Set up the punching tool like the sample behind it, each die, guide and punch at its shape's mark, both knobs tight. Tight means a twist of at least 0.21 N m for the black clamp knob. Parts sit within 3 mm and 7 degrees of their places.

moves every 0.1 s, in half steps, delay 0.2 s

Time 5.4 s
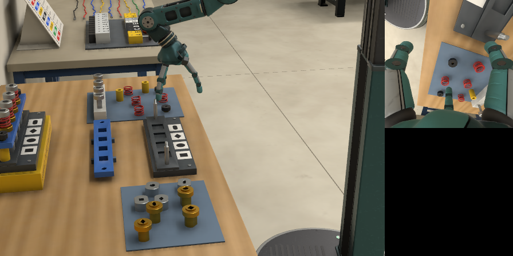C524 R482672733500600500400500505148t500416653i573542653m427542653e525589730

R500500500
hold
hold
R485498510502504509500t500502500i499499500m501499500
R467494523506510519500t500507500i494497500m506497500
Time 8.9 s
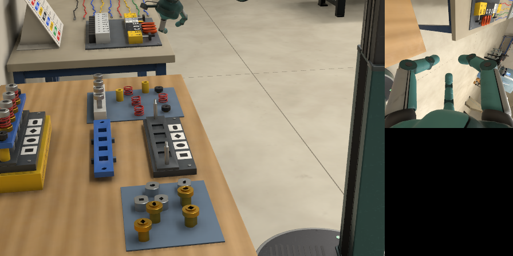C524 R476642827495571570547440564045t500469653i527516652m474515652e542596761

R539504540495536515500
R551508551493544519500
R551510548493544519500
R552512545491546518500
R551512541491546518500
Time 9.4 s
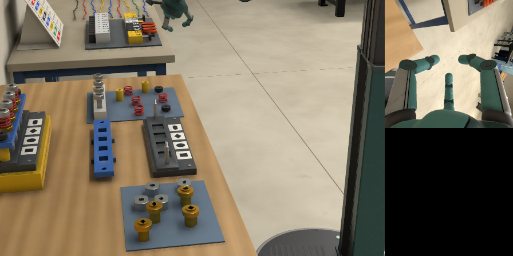C524 R485644835506574567570449551045t500469653i527516652m474515652e546597765

R551512538491544518500
R552514537491544518500
R551514535491544518500
R550516534491544521500
R550518531491544521500
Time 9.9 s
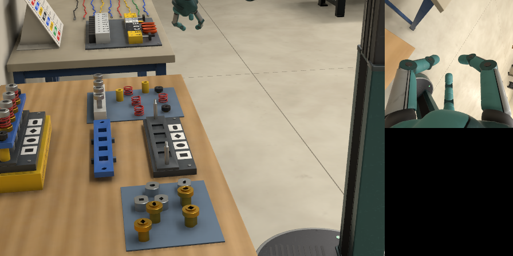C524 R498647845518581555591465521045t500469653i527516652m474515652e551597771

R549518530491542521500
R546518526490542519500
R546518526490542522500
R545518525490542522500
R546518524490542522500
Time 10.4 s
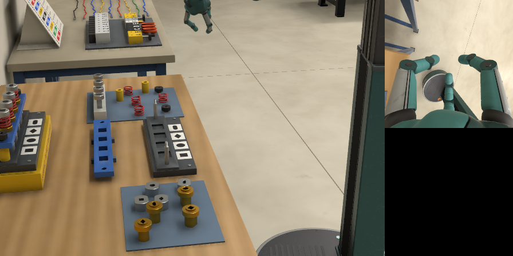C524 R511652852521589540598483487045t500469653i527516652m474515652e557598775

R545518522490542522500
R545520522490542522500
R541520520491542523500
R539518522491542523500
R539518522491540523500
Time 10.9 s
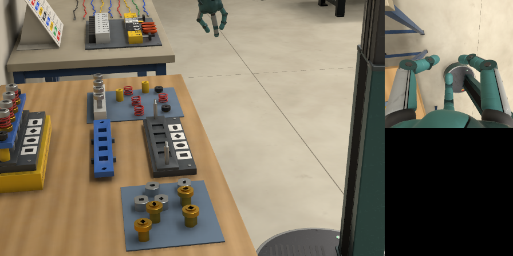C524 R522657857514596524588499452045t500469653i527516652m474515652e564599779

R539516522491540523500
R538516520491538523500
R534514518493536522500
R527510514494528518500
R519508510496520511500
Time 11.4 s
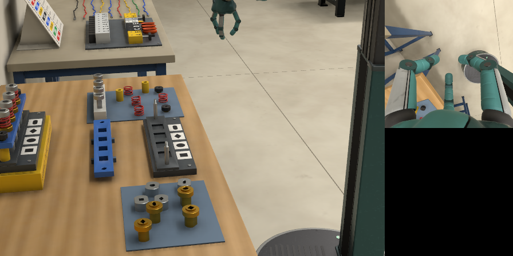C524 R531662862500599513565510425045t500469653i527516652m474515652e570599782

R510504505498510507500
R503500503500504503500
hold
hold
B500500501
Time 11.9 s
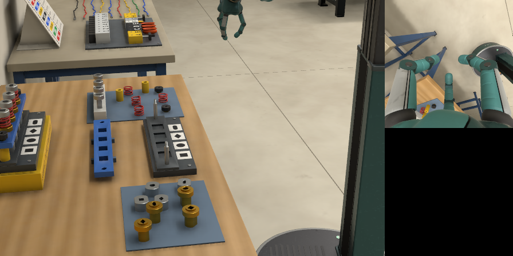C524 R533663864495599512557512419045t500469653i527516652m474515652e572599783

B504500507
B511500518
R497500497 B519501533
R492502496 B526501547
B533502558
R492502496 B538502566
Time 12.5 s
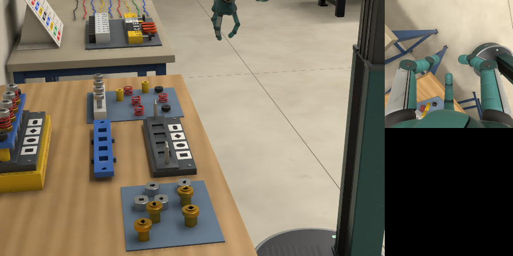C524 R520662858494599511562512423045t500469653i527516652m474515652e561600778

R495500497 B542503573
B544503578
B546503581
B545503579
B543503576
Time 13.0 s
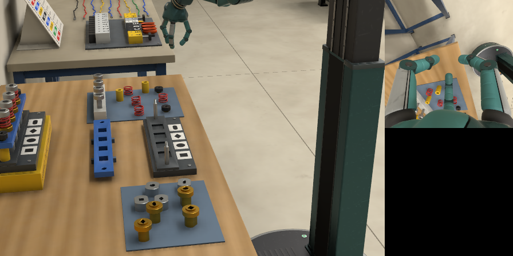C524 R474663832492599510578512438045t500469653i527516652m474515652e534600765

B540503570
B535502561
B530502550
R505498503 B522501539
B515501526
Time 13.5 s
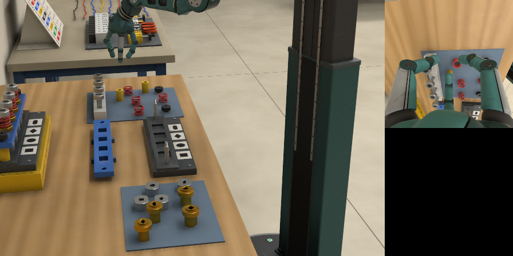C524 R427663787490599507592512462045t500469653i527516652m474515652e502600737

B507501511
R505498506
hold
hold
hold
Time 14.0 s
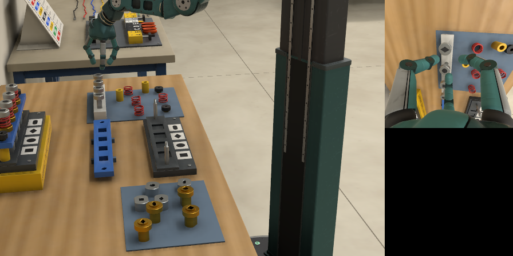C524 R418663775489599507594512468045t500469653i527516652m474515652e498600732

hold
R512504490499500496500 B500500500
R530508483495500491500
R550524473491500487500
R561540467489500483500
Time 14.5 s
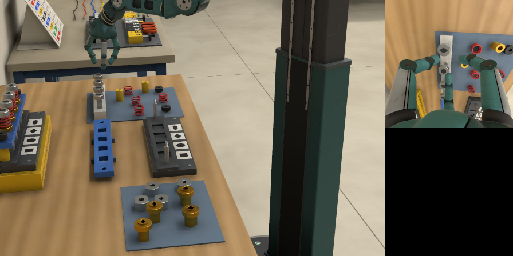C524 R420663774491599506594510467045t500469653i527516652m474515652e499601731

R557558468492500488500
R540562476498500494500
R521556488
R506542495
R500526500
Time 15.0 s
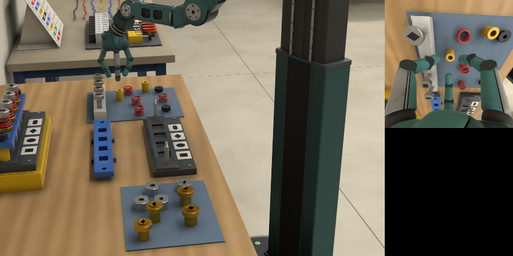C524 R433675768500600500594500467045t500469653i527516652m474515652e505608728

R498512501
R500504500
hold
hold
hold
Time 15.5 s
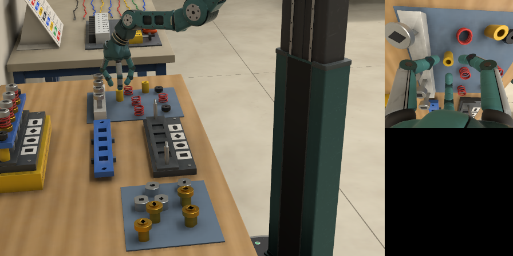C524 R433680767500600500594500467045t500469653i527516652m474515652e505607728

R499514498t500504499i498499500m502499500
R499526498t500506499i496498500m504498500
R499534498t500505500
R499530498t500504500i496498500m504498500
R500520500t500504500i496498500m504498500
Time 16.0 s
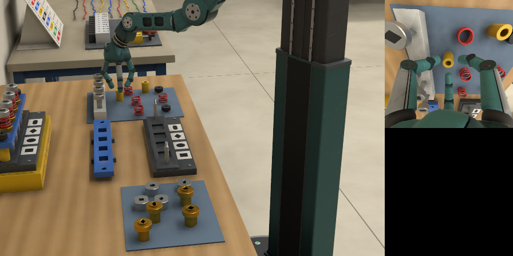C524 R433684767500600500594500467038t500473652i525514652m476514652e503606729

R500506500i496498500
Rt500505498i493496497m507496497
Rt500500501i499499500m501499500
Rt500502500i497498499m503498499
Rt500505498i494496497m506496497
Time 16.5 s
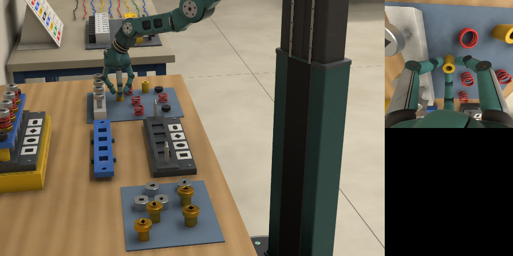C524 R433687767500600500594500467025t500479651i518510651m482510651e502605730

R500498500t500504498i495497498m505497498
R500482500t500504499
R499462498t500505498i495497498m506497498
R502436490498496501500t500506498i493496497m507496497
R509420477498492501500
R520424443500484500500t500507497i492495496m508495496
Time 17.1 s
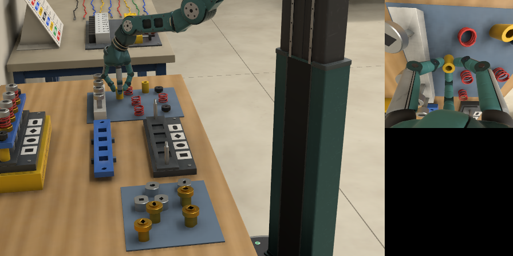C524 R433682767500600500595500467022t500480652i517510651m483510651e505608728

R531444410499476498500t500508497i490494496m510494496
R539468385499468498500t500508496i489494495m511494495
R541478378499464498500
R543486377499462498500
R541486376499460498500
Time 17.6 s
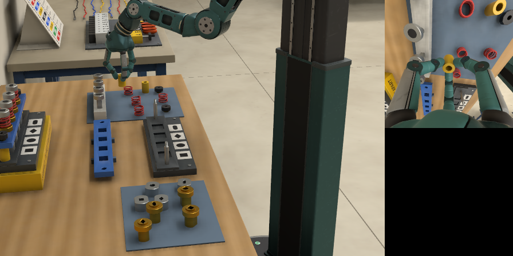C524 R440668748499600500599501486021t500481651i516509651m484509651e518618715

R541486376499456498500
R543486377499454498500
R544488376499454498500
R543488374499454498500
R541486376499454498500
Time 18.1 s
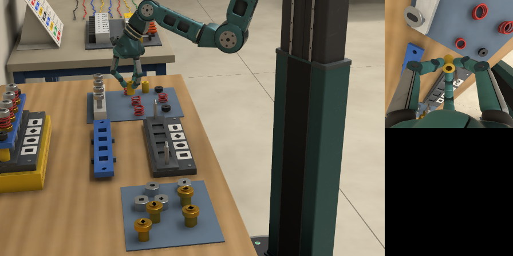C524 R450664717500600500597500523021t500481651i516509651m484509651e531624705

R541486376497454500500
R543486377497454500500
R543486377499454498500
R541486376499454498500
R541486376499456498500
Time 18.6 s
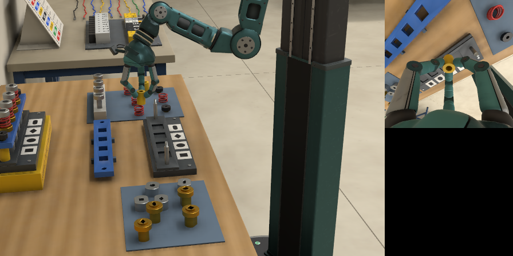C524 R461660686500600501581500559021t500481651i516509651m484509651e538625699

R541486376497458500500
R541486376497462500500
R541486376497464500500
R541490378499466498500
R539500385499470498500
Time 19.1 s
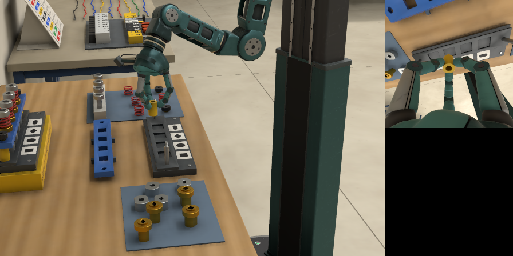C524 R472657655500600501555500584021t500481651i516509651m484509651e537625694

R534512398499476498500
R524524427
R513532457497496500500
R507526484
R502516496
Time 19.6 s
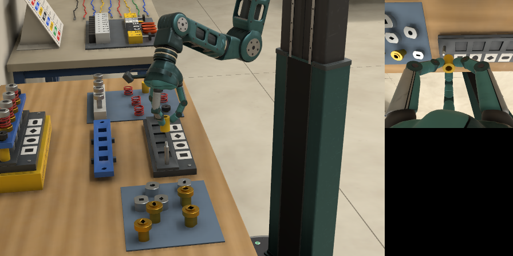C524 R480659631500600501537499593021t500481651i516509651m484509651e535623687

hold
R498504501
hold
hold
Rt500507497m511494493
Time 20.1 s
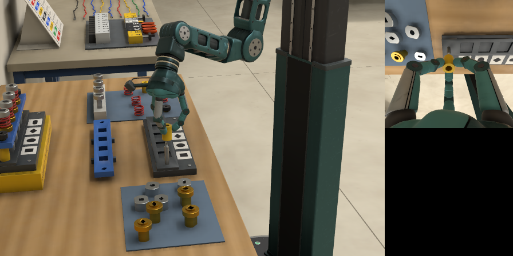C524 R481663630500600500537500593021t500481651i516509651m484509651e535624687

hold
hold
R499502498502500499500
R497506497503500497500
R497510497
